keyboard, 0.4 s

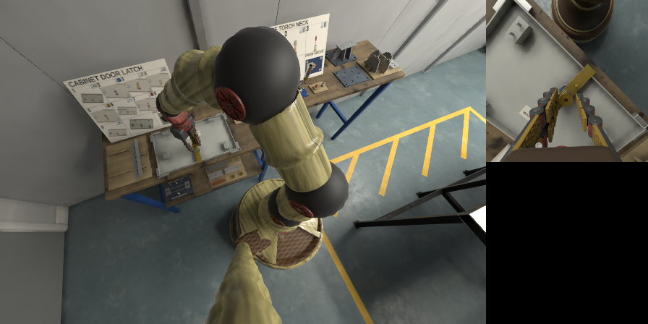R -236 688 382, 0 100 0, -39 0 -92, 32. Base. Camera 755, 0 92 40, 100 0 0

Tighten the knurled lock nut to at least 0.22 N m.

> d1 f1 w1 q26
